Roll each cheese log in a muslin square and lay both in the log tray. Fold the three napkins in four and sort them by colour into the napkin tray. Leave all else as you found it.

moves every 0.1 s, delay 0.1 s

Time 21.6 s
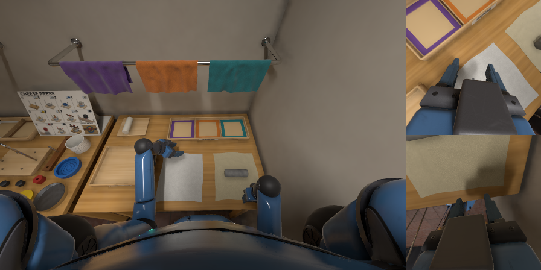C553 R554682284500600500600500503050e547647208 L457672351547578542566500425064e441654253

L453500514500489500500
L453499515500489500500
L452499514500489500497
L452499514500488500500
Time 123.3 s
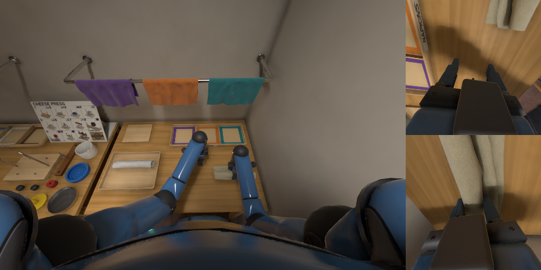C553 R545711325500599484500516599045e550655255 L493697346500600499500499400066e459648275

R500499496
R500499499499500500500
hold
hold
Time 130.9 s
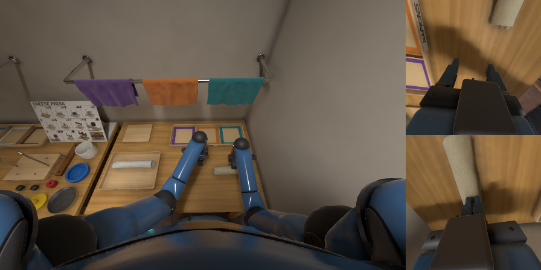C553 R545702335500600496500504600008e550654257 L493697346500600499500499400066e459648275

R500499483503500500500
R500504484
R500507487
R500508492
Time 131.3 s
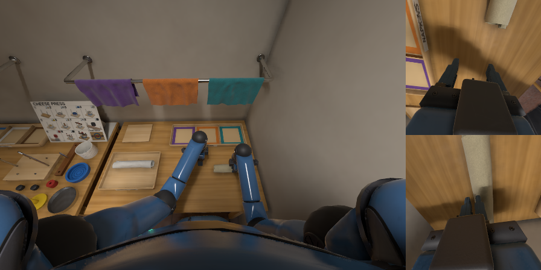C553 R545702329500600500500500600012e551655250 L493697346500600499500499400066e459648275

R500508498
hold
R500501502
R500500505
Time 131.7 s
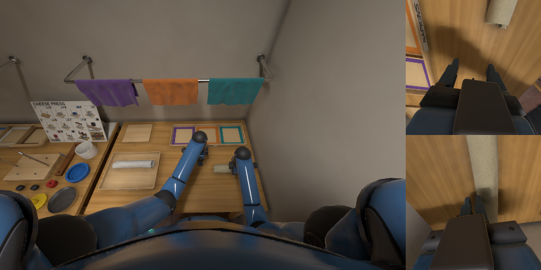C553 R545705327500600500500500600012e551655249 L493697346500600499500499400066e459648275

R500500508
R500499510
R500499511
R500500511
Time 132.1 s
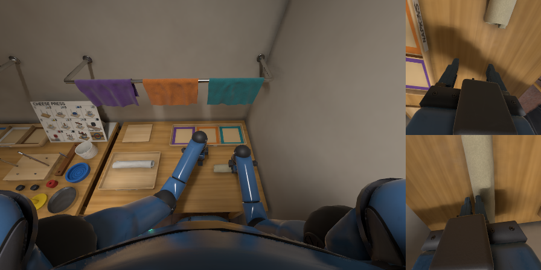C553 R545704331500600500500500600012e550655253 L493697346500600499500499400066e459648275

R500501512
R500502512
R500502511
R500501511
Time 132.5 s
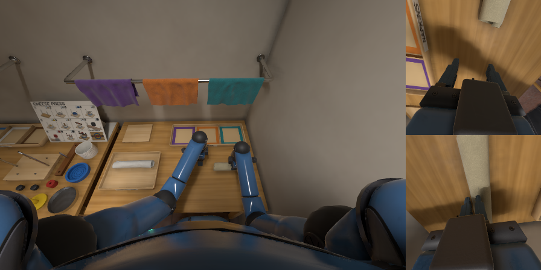C553 R545704336500600500500500600012e550654258 L493697346500600499500499400066e459648275

R500501512
R500501513
R500501513
R500502513
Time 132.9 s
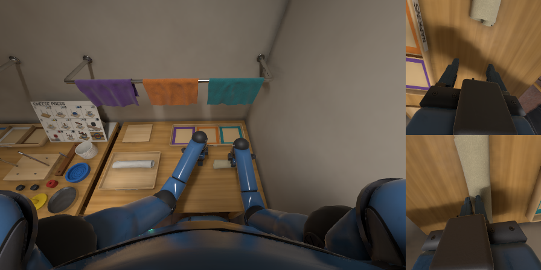C553 R545704341500600500500500600012e550654262 L494697346500600499500499400066e459648275

R500502511
R500502510
R500503509
R500502506
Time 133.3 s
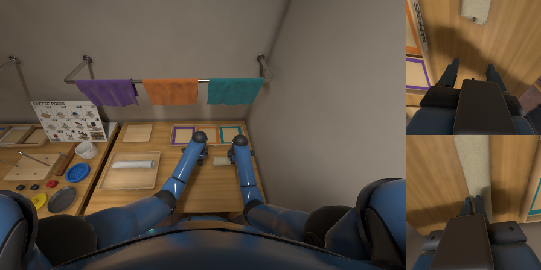C553 R545705346500600500500500600012e550652268 L494697346500600499500499400066e459648275

R500503504
hold
hold
hold
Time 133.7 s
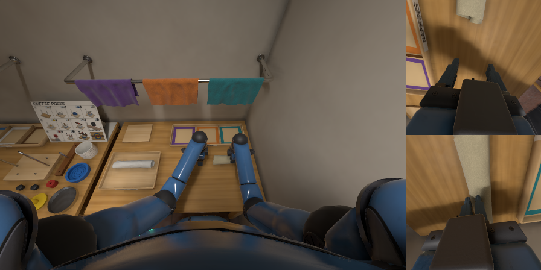C553 R545705348500600500500500600012e550652269 L494697346500600499500499400066e459648275

R500499500
R500494500500500500504
R500489499500502500500
R500486496500505501505
R502488492501510501500
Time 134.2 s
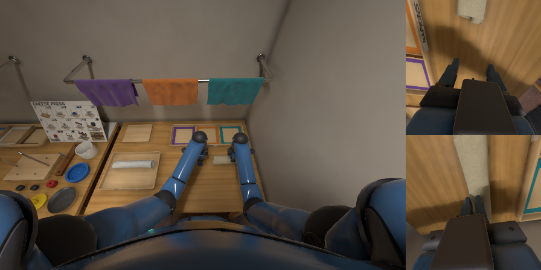C553 R545702347500600500501500600012e550652268 L493697346500600499500499400066e459648274

R504492489501514501505
R505494487501516501500
R507495484501517501500
R508496481501517501500
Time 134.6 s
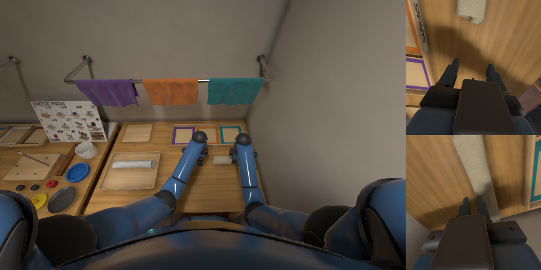C553 R547698342499600502523498597019e550654262 L493697346500600499500499400066e459648275

R508497479501517501505
R507497478501517501500
R506498479501517501500
R505499480501517501500
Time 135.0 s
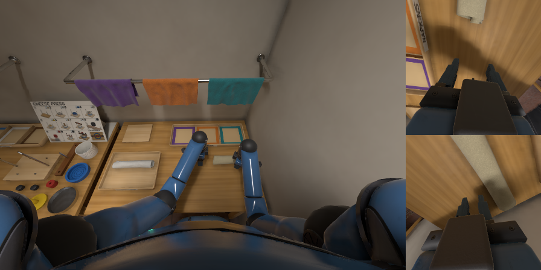C553 R550696333498600504548497588024e551655252 L493697346500600499500499400066e459648275

R504500481501517501504
R503500482501517502500
R502500483501517502500 L501500500
R502500482501517501500 L505500500
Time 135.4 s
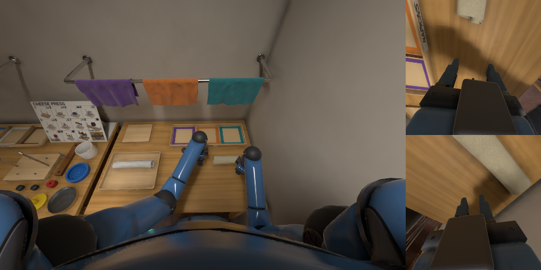C553 R552696325497600507569497572028e551655242 L494697346500600499500499400066e459648275

R503500482501517501504 L510499500501500500505
R503500482501516501500 L520499501503500500500
R502500482501516501500 L529500502505500500504
R502500481501517501500 L534499502505500500500
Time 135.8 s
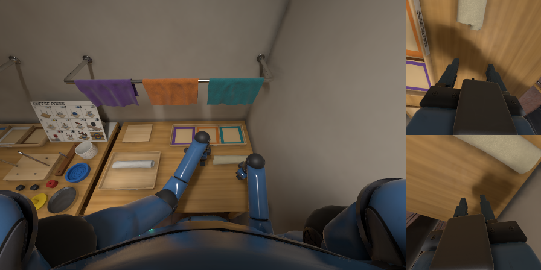C553 R553696318498600509585497552032e550654233 L500697346500600502500502400066e462647275

R503500481501517501504 L536498501505500500505
R503500481501517501500 L537498501506500500500
R502500481501517501500 L537498502506500499503
R502500481501517501500 L538499502506500499500
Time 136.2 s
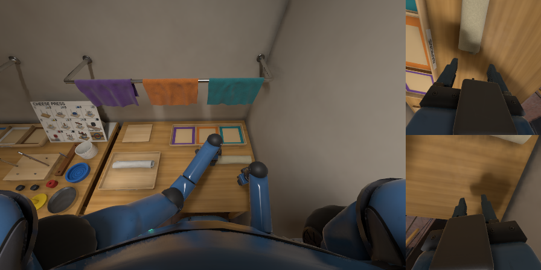C553 R554696309499599512596498528036e549652223 L516696347499599511500511401073e470644277

R502500482501516501503 L537499503506500500500
R502500485501513501500 L537499502505500500500
R502500488501510501500 L537498502505500500503
R501500492501507501500 L534498502505500500500
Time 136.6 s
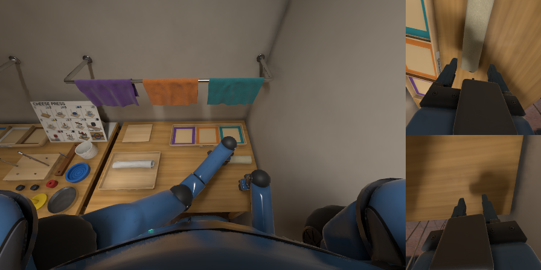C553 R555696303500599513600499508039e548650216 L530696348499598518500518402073e477641279

R500500495500505501500 L530499502505500499500
L522499501504500499500
L513499500
L506499500
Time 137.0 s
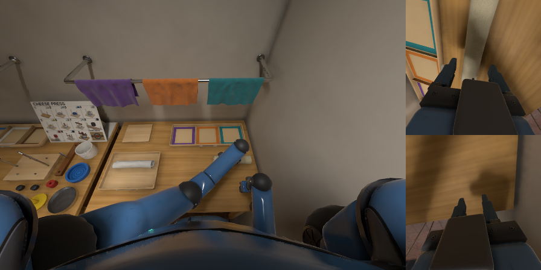C553 R555696300500599514600500500039e548649213 L544696349499597525500525403076e485635280

hold
L500500500
hold
L500501500
L500503501
